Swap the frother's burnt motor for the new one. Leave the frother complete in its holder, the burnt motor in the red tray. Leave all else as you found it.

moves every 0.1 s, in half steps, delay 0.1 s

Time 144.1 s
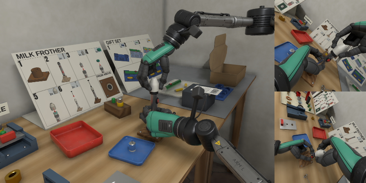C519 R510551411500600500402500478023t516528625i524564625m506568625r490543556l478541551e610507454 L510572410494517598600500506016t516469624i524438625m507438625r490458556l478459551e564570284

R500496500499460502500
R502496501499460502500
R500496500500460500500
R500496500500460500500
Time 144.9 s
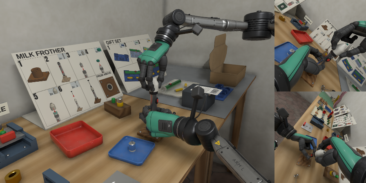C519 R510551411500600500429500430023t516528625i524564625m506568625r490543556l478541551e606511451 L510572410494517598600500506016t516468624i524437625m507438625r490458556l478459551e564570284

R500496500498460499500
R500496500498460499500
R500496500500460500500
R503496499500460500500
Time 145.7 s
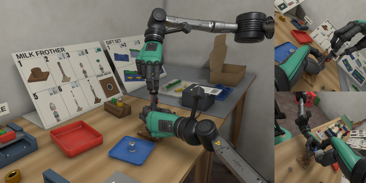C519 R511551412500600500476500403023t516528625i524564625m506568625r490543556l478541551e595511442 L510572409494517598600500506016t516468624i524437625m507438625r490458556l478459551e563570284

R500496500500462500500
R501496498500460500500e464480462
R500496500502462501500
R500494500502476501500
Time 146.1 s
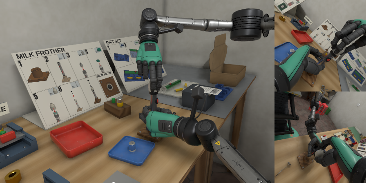C519 R510551412500600499504499400023t515528625i524564625m506568625r490543556l478541551e588508436 L510572409494517598600500506016t516468624i524437625m507438625r490458556l478459551e563570284

hold
hold
hold
hold
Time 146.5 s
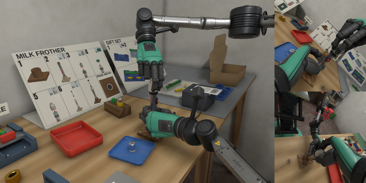C519 R510551412500600500514500401023t515528625i524564625m506568625r490543556l478541551e585507432 L510572409494517598600500506016t516468624i524437625m507438625r490458556l478459551e563570284

hold
R500500500
hold
Lt502465483i497518493
hold
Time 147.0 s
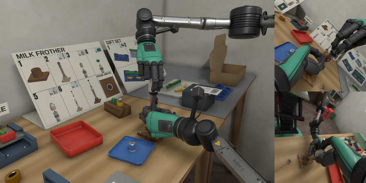C519 R510551412500600500514500401023t515528625i524564625m506568625r490543556l478541551e585507432 L510572409494517598600500506016t516468624i524437625m507438625r490458556l478459551e563570284

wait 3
R500498500
hold
Rt499510497i499496499m500495498
Rt500499500i500499500m500499500
Ri500501500m500501500
Rt500499500i500502500m500502500
Rt500499500i500502500m500503500
Rt499498500i500503500m500503500
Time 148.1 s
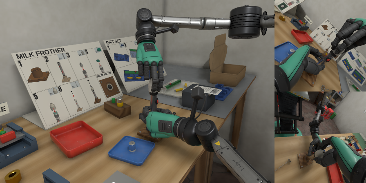C519 R510551412500600500514500401027t516525625i524566625m506569625r490543556l478541551e585507432 L510572409494517598600500506016t515468624i524437625m507438625r490458556l478459551e563570284

Rt499492500i500508500m500506500r500500503l500499503
Rt499493499i499509500m500503500r500499504
Rt500496499i500505500r500498507l501498506
hold
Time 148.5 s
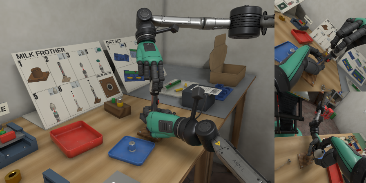C519 R510551412500600500514500401039t515519625i524574625m506574625r490542558l478541553e585507432 L510572410494517598600500506016t515468624i524438625m507438625r490458556l478459551e563570284

Rr500500504l500500503
Rr500500502l500500502
Rr500500502
hold
Rl501500501
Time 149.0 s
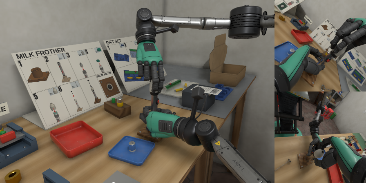C519 R510551412500600500514500401040t515519624i524575625m506574625r490541565l478539558e585507432 L510572410494517598600500506016t515468624i524438625m507438625r490458556l478459551e563570284

R501500498r500499501l501500501
R500500496
R501498494501504498500r500500501
R500498496501536498500
R500498500500572500500
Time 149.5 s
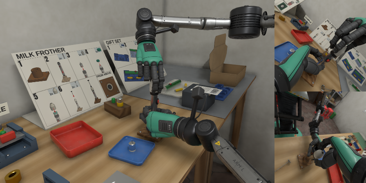C519 R510551411501600501511501401040t515519624i524575625m506574625r490540566l479539559e585507432 L510572410494517598600500506016t515468624i524438625m507438625r490458556l478459551e563570284

R502500501499594502500e581516585
R502498501499598502500
R501498498500598500500
R501498498499598502500
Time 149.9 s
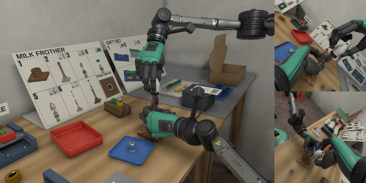C519 R510551411501600501450501413040t515519624i524575625m506574625r490540566l479539559e599509446 L510572410494517598600500506016t515468624i524438625m507438625r490458556l478459551e563570284

R501498498499598502500
R501498498499596502500e535466524
R502500497499596502500
R501500498500598500500
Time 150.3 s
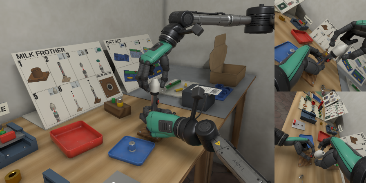C519 R510551411501600500407501463040t515519624i524575625m506574625r490540566l479539559e609505454 L510572410494517598600500506016t515468624i524438625m507438625r490458556l478459551e563570284

R499500497500598500500
R498498499500598500500
R498498499500598500500e451484468
R500500500501598498500
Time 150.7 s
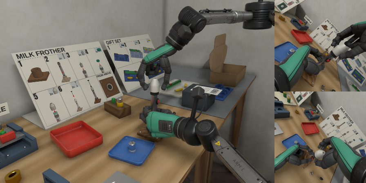C519 R510551410500600499404501530040t515519624i524575625m506574625r490540566l479539559e606501452 L510572410494517598600500506016t515468624i524438625m507438625r490458556l478459551e563570284

R501498498503598499500
R501502498503598499500e430500440
R501500498501598498500
R501500498501592498500
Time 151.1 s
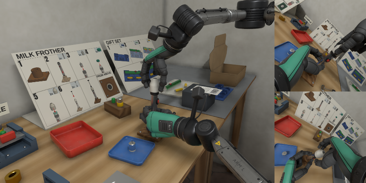C519 R510551410499600499444500583040t515519624i524575625m506574625r490540566l479539559e595500443 L510572410494517598600500506016t515468624i524438625m507438625r490458556l478459551e564570284

R502500497502562497500
hold
R502500501
Lt505465483i497517493
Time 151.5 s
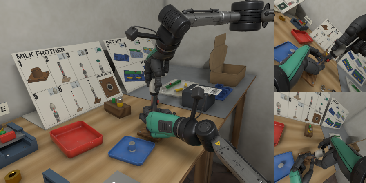C519 R510551410500600500476500597040t515519624i524575625m506574625r490540566l479539559e586501434 L510572409494517598600500506016t515468624i524438625m507438625r490458556l478459551e564570284

hold
Rt500504500i500496500m500495500
hold
Ri500496500m500495500
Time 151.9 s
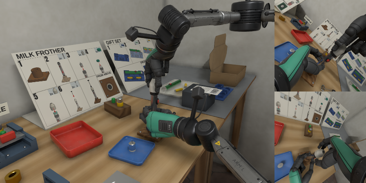C519 R510551410500600500476500597037t515520624i524573625m506572625r490540566l479539559e586501434 L510572410494517598600500506016t515468624i524438625m507438625r490458556l478459551e564570284

Rt500503501i500496501m500495500
Rt500503501m500500499
Rt500503500i500495500m500501499
Rt500505500i499493500m500501500
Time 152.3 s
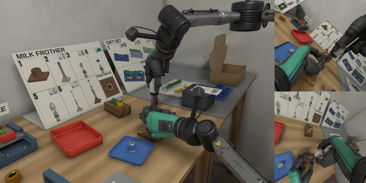C519 R510551410500600500476500597029t515524625i524569626m506569625r490540566l479539559e586501434 L510572409494517598600500506016t515468624i524438625m507438625r490458556l478459551e564570284

Rt500505500i499498500
Rt500501500i499498500m500501501
Rt501507498i499494498m500497499r500500499
Rt501514496i499490497m500493498r500500497l500500497
Rt502520494i499487496m499491497
Rt501516496i499489497m499494498r500500497l501500497
Rt501512496i499491497m500496498r500500497l501501498
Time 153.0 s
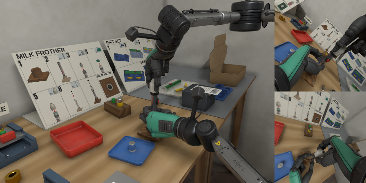C519 R510551410500600500476500597024t515528624i524566626m506568625r490540564l479539557e586501434 L510572409494517598600500506016t515468624i524438625m507438625r490458556l478459551e564570284

Rl501501498
Rr500500497l500500498
Rr500500497l500500498
hold
Rr500501497l500501498
hold
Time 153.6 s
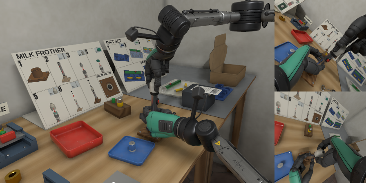C519 R510551410500600500476500597025t515527624i525566625m507568624r490540559l479540553e586501434 L510572409494517598600500506016t515468624i524438625m507438625r490458556l478459551e564570284

hold
Rt502513497r500501499l500501499
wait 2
R501498498500486500500r500501499
R503498499499470502500e519490524
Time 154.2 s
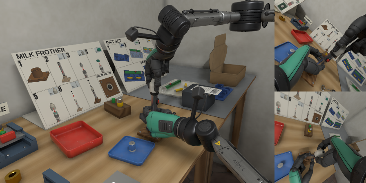C519 R510551410500600500476500597024t515528624i525566625m507568624r490542557l478542551e586501434 L510572409494517598600500506016t515468624i524438625m507438625r490458556l478459551e564570284

R502498501499460502500
R501498503500460500500
R501498503500460500500
R502500501500460500500
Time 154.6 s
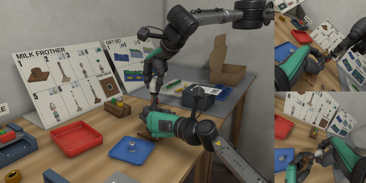C519 R510551411500600500451500587024t516528624i525566625m507568624r490542556l478542551e590500439 L510572409494517598600500506016t515468624i524438625m507438625r490458556l478459551e564570284

R503498499500460500500
R503498499500460500500
R502498501499462502500e527494525
R502498501497462501500
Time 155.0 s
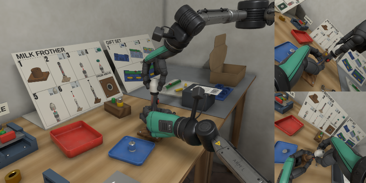C519 R510551411500600500429500570024t516528624i525566625m507568624r490542556l478542551e596500445 L510572409494517598600500506016t515468624i524438625m507438625r490458556l478459551e564570284

R502498501500460500500
R502498501500460500500
R500500500500460500500r499501499
R500500500500462500500m500496499
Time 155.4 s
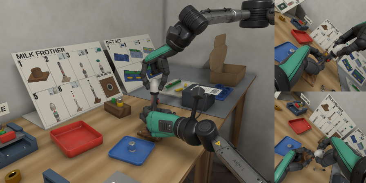C519 R511551411500600500412500548024t516528624i525566625m507568624r490542556l478542551e601500449 L510572409494517598600500506016t515468624i524438625m507438625r490458556l478459551e563570284

R499498502499460502500t501515496i498489497m500495499
R499498502499460502500t500512497i498491498m500497500
R501498503499460502500t500513496m500496499e523498513
R502498501500462500500t500512497
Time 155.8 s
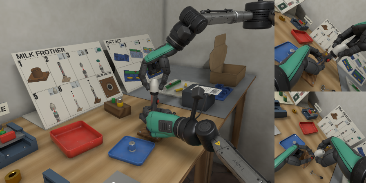C519 R510551411500600500402500522025t516528624i524566626m507568625r489543556l478542551e606501452 L510572410494517598600500506016t515468624i524438625m507438625r490458556l478459551e563570284

R502498501500462500500t501513496i498490497
R502500501498460499500t501512497
R501500503498460499500
R499498502500460500500t501514497
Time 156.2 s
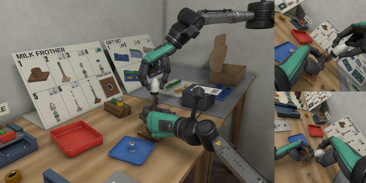C519 R511551411500600500400500495025t516527624i524566625m507568625r489543556l478542551e609501454 L510572410494517598600500506016t515468624i524438625m507438625r490458556l478459551e564570284

R500498500499462502500t500513497i499491498m500497499
R500498500499462502500
R502498501500460500500
R500498500500460500500
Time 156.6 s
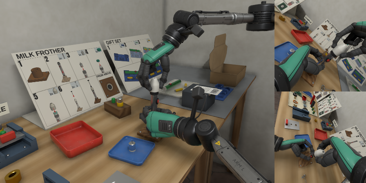C519 R511551411499600500405499468025t516527624i524566626m507568625r489543556l478542551e611503455 L510572410494517598600500506016t515468624i524438625m507438625r490458556l478459551e564570284

R500498500500460500500e493506496
R498498499500460500500
R500498500500460500500
R500498500500460500500
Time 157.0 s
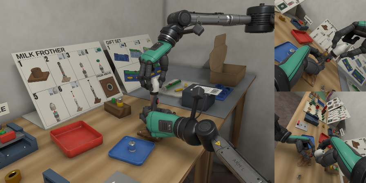C519 R510550412500600500418500443025t515528624i524566626m507568625r489543556l478542551e609505454 L510572410494517598600500506016t515468624i524437625m507438625r490458556l478459551e564570284

R500498500500460500500
R498498499500460500500
R500498500499460502500
R501500498500460500500
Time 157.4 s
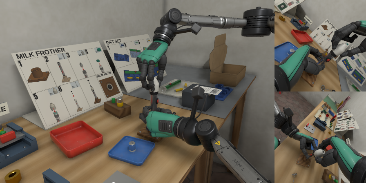C519 R510550412500600499436499423025t515527624i524566626m507568625r489543556l478542551e605508451 L510572410494517598600500506016t515468624i524437625m507438625r490458556l478459551e564570284

R500498500500460500500
R500498500500460500500
R500498500500460500500e472496477
R501498498502462501500
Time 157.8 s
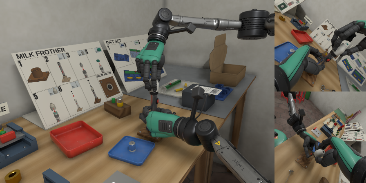C519 R510550412500600499460499408025t515528624i524566626m507568625r489543556l478542551e600509447 L510572409494517598600500506016t515468624i524437625m507438625r490458556l478459551e564570284

R498498499502462501500
R498498499500460500500
R500498500500460500500t500515496i499490497m499496499
R501498498500460500500t500517495i499489496m499495498
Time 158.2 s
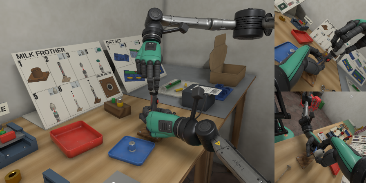C519 R510550412499600499487499401025t515528624i524566626m507568625r489543556l478542551e593508441 L510572409494517598600500506016t515468624i524437625m507438625r490458556l478459551e563570284

R501498498500460500500t501519494i498488496m499494498
R501498498500464500500m500494498
R500498500502476501500
R500498500
